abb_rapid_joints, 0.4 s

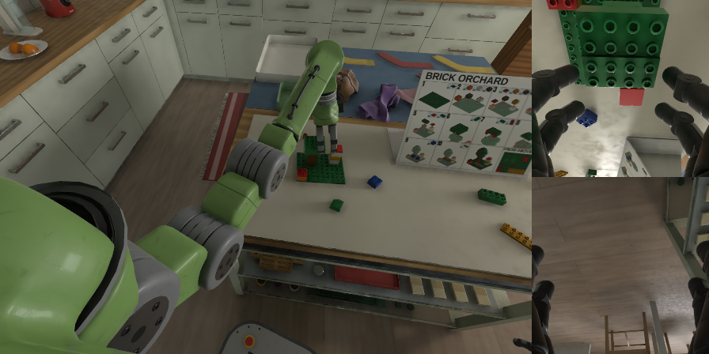R joints 52 -19 50 85 125 133 70, 306 -528 824, 3 -21 -98, 99 12 0, 126, tips 18 -74 147, 18 74 147, -18 74 147, -18 -74 147. L joints -7 45 39 28 61 -134 -101, 683 78 987, 7 -20 -98, 95 32 0, 71, tips 19 43 147, 18 -43 146, -18 -42 147, -18 42 147. Torso joints 670. Base. Head 24 52. Camera 103 29 1510, 56 25 -79, 40 -92 0
T_ROB_R: MoveAbsJ [52.1,-19.2,50.1,84.7,125.1,132.7,69.9], vmax, fine, tool0;
T_ROB_R: g_MoveTo 126.1;
T_ROB_R: Set_thumb [18.4,-73.9,146.7];
T_ROB_R: Set_index [18.4,73.7,146.7];
T_ROB_R: Set_middle [-18.4,73.7,146.7];
T_ROB_R: Set_ring [-18.4,-73.7,146.7];
T_ROB_L: MoveAbsJ [-6.7,44.5,39.4,28.0,61.2,-134.2,-100.9], vmax, fine, tool0;
T_ROB_L: g_MoveTo 70.7;
T_ROB_L: Set_thumb [18.9,43.5,146.6];
T_ROB_L: Set_index [18.4,-43.2,146.5];
T_ROB_L: Set_middle [-18.4,-42.0,146.6];
T_ROB_L: Set_ring [-18.4,42.0,146.5];
Set_torso [669.9];
Set_base [0.0,0.0,0.0];
Set_head [23.5,52.1];

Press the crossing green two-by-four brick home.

T_ROB_R: Set_index [18.4,73.6,146.7];
T_ROB_R: Set_middle [-18.4,73.6,146.7];
T_ROB_R: Set_ring [-18.4,-73.6,146.7];
T_ROB_L: MoveAbsJ [-6.6,45.6,40.6,26.5,62.4,-135.8,-99.6], vmax, fine, tool0;
T_ROB_L: g_MoveTo 37.0;
T_ROB_L: Set_thumb [18.9,24.5,146.7];
T_ROB_L: Set_index [18.4,-25.4,146.5];
T_ROB_L: Set_middle [-18.4,-22.6,146.7];
T_ROB_L: Set_ring [-18.4,22.9,146.7];
Set_base [0.1,-0.1,0.0];
Set_head [23.7,52.1];
